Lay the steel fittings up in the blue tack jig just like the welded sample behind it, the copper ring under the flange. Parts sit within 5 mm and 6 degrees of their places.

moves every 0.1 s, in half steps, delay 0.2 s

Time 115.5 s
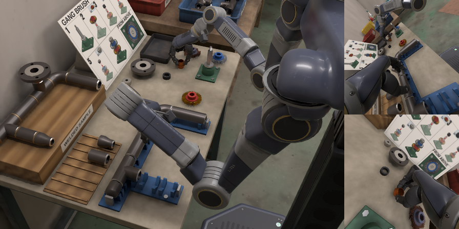C544 R513714550500600500401500515019t516529624i524562626m506564625r490543556l478541551e585686492 L485688426500600501467500406049t515485624i524422625m506421626r490460566l479460559e527683378

L413514500
L413514500
R502496499 L420518501
R502490499 L435522502
R502482499t501512496i498492497 L452526504
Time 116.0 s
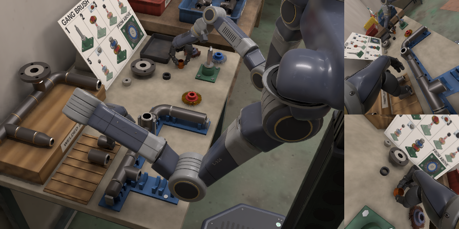C544 R513714550500600500401500515019t516529624i524562626m506563625r490543556l478541551e585686492 L461691425500600500467500406049t515485624i524422625m506421626r490460566l479460559e512674378

R503476498 L470530503
R503470498 L482536501
R501462497t501514496 L488540500
R499462494t502517495i498491497m500494498 L493540499
R498466492t502518495i498490497m500493498 L496532500
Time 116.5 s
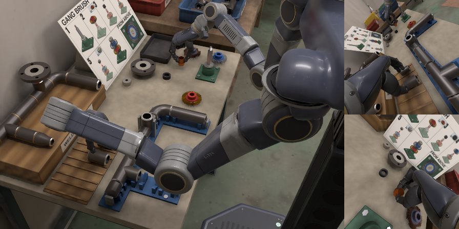C544 R513710550500600500401500515019t515529624i523562625m506563625r490543556l478541551e584686493 L449699426500600500467500406049t515485624i524422625m506421626r490460566l479460559e506669379

R500476496 L499520498
R501488497
Rt502516495m500493497
hold
Rt502514496i499491497m500494497
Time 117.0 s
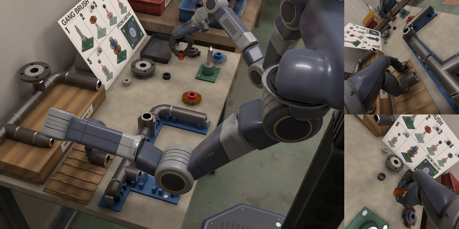C544 R513702549500600500401500515018t515530624i523562625m506564625r490543556l478541551e583685495 L447706426500600500467500406049t515485624i524422625m506421626r490460566l479460559e506669379

hold
Rm500494498
hold
hold
R501488497 L501508497500498500500t500499500m500501500
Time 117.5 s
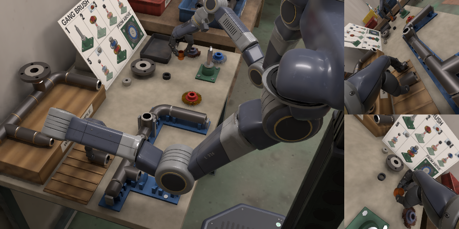C544 R513703549500600500401500515018t515530624i524562625m506564625r490543556l478541551e583685495 L447706426499600500467500406049t515485624i524422625m506421626r490460566l479460559e506669379

R501476493 L499516498
R499462487 L501520497i500501501
R496454480498498501500 L501520497500500500500
R492456465498496501500 L503522496
R487464452500496500500 L502518499
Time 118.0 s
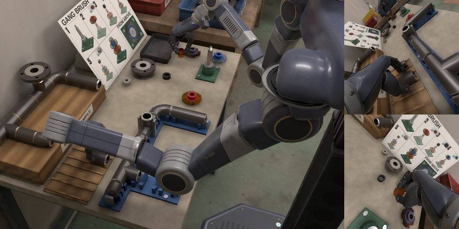C544 R512698548500600500401500515018t515530624i524562625m506564625r490543556l478541551e582685496 L447709426500600500468500405048t515484624i524422625m506422626r490460566l479460559e507670379

R484474434500494500500 L503514498
R480480419500492500500 L503512498t500496500i500506500m500504500
R478486411500490500500 Lt500489500i500507499m500505500
R476488412501490502500 L502504499t500490500i500507499m500505500
R475486413501490502500t503515495m500493497 Lt500496500i499502500m500505500
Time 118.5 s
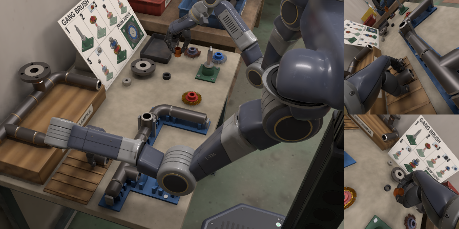C544 R508689533499600500401499510018t515530624i524562625m506564625r490543556l478541551e581685495 L447714425500600500468500405045t515484624i524424626m506424625r490460566l479460559e507670379

R475484413500492500500 Lt500496499i499504499m500503499
R476484412498492501500i498490497e495500498 Lt502482495i498510498m500508497r500499498l500500498
R478484411498490501500t502516495 Lt503470490i498516496m499514495r500500497
R479486413500490500500t502515496m500494498 Lt503467488i498517495m499515494r500500497l501500497
R478490416501490502500 Li498519495m499517494r500500497
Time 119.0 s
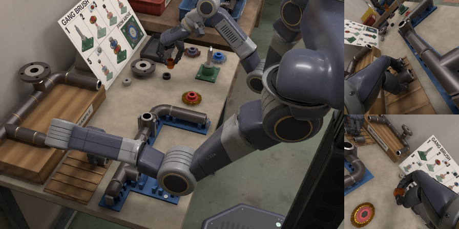C544 R501686509499600500400499502018t516530624i523562625m506563625r490543556l478541551e581686490 L447715425500600500468500405034t515477624i524429625m506428625r490460566l479460559e507670379

R476492415499490503500 Lr500500497l501499498
R475494413498490501500 Lr500500497l500500498
R473496414500490500500i499491497 Lt503470490i499517496m500515495r500500497l500500498
R473498414500490500500t501515496 Lt503472491i499516496m500514495l500500498
R473500414498490501500m500495498 Lt502474491i499515496r500499497l500499498
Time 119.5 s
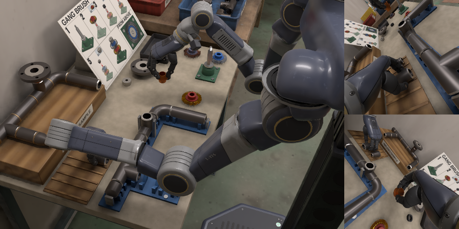C544 R494683486498600500400498492018t515529624i523562625m506563625r490543556l478541551e576686489 L447715425500600500468500405032t515476624i523429625m506429625r490460561l479460555e507670379

R477500417498490501500t501514496 Lt502476493i498514497m499512496l500499498
R480502424500490500500t502514496 Lt502478494i498513497
R481504433501492502500 Lr500499499l500499499
R485508453 Lt502479494m500511497l500499499
R492510470498496501500 Li499512497r499499499
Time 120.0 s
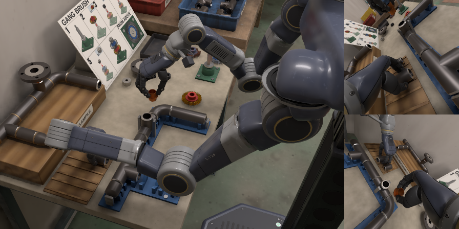C544 R487684464499600500401499483018t515529624i524562625m507564625r490543556l478541551e568684489 L447715425500600500468500405033t515476624i524429626m506429625r490459557l479459552e507670379

R496514481
R499516487 Lt502476493i499514497m499512496r499499499
R499518489
R500516491
R502510495
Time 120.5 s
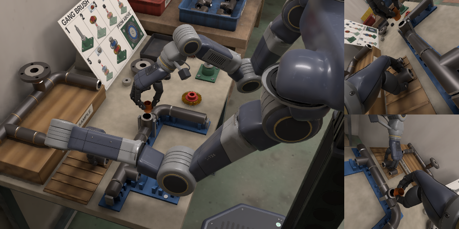C544 R484687455498600500402498480018t515529624i524562625m507564625r490543556l478541551e566683487 L447715425500600500468500405033t515476624i524429625m506429625r490458556l478458551e507670379

R501502497
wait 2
Lt502477493i498513496r500499500
hold
R503498501
hold
Lt502474492i499515497m500513496
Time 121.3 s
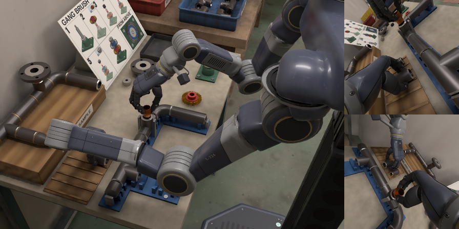C544 R484690454498600500402498480018t515529624i524562625m507564625r490543556l478541551e567684487 L447715425500600500468500405033t515476624i524429625m506429625r490457556l478458551e507670379

Lt502473491m500513495
R503500501t503514496 L503498501i498515496
Lt502474492
hold
R503498501 Lt502475492i499513496m500512496
hold
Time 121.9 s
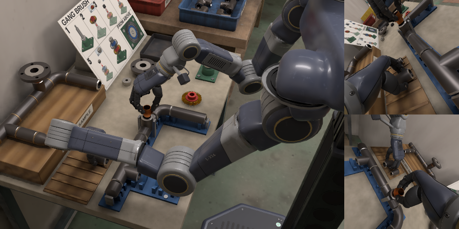C544 R484690454498600500402498480018t515529624i524562625m507563625r490543556l478541551e568684487 L447715425500600500468500405032t514477624i524430625m506429625r490457556l478458551e507670379

hold
R503502501
R501506502
R501508502
R503508501
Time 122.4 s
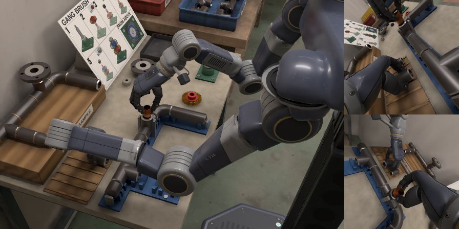C544 R484690454498600500402498480018t515529624i524562625m507563625r490543556l478541551e568684487 L447715425500600500468500405032t514477624i524430625m507429625r490457556l478458551e507670379

R503508498 Lt503474492i498513497m499512496
R502510499502500499500t503516495i498490496m500494498
R502512499t503518494i498489496m500493498
R503512501t503521493i498487495m500492497
Rt503524492i498486495m499491497
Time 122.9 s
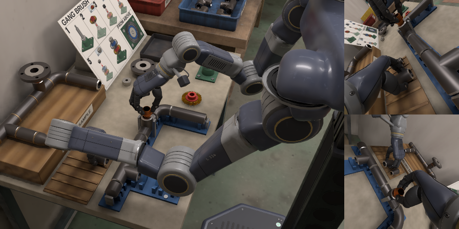C544 R483692454497600500402497480018t516529624i524562625m507563624r490543556l478541551e569685486 L448715425500600500468500405033t514477624i524429625m507429625r490457556l478458551e507670379

Rt503524491
Ri497485494
hold
R504512503t502523492
hold
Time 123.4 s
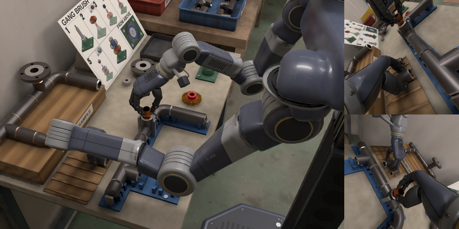C544 R483692454497600500402497480017t516530624i524562625m506563624r490543556l478541551e569684486 L448715425500600500468500405033t514476624i524429625m507429625r490457556l478458551e507670379

hold
R503508501
R504504500
R504500500
R504498500
R503498498
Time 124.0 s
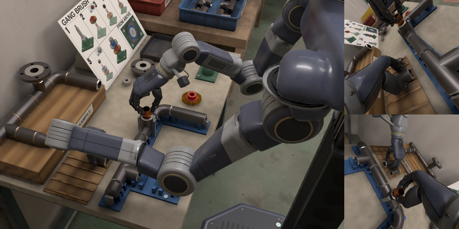C544 R483692454498600500402498480017t516530624i524562625m506563624r490543556l478541551e568684486 L447715425500600500468500405033t515477624i524429625m507429625r490457556l478458551e507670379

Rt502522492i498486495
R502498499
hold
Rt503521493i497487495
Rm500491497
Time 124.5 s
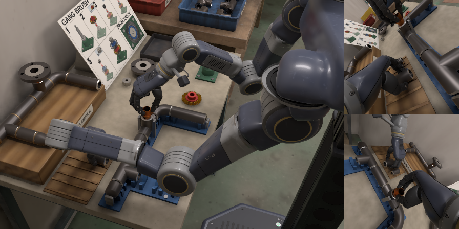C544 R484691454498600500402498480017t515530624i524561625m506563625r490543556l478541551e568684486 L447715425500600500468500405033t515477624i524429625m507429625r490457556l478458551e507670379

hold
Rm500492497
Rt504520493
hold
R502498499
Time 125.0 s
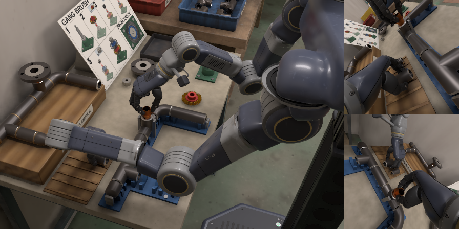C544 R484691454498600500402498480018t514530624i523562625m506563625r490543556l478541551e568684486 L447715425500600500468500405033t515477624i524429625m507429625r490457556l478458551e507670379

hold
R501498497
R502502499
R503504498
R503506498
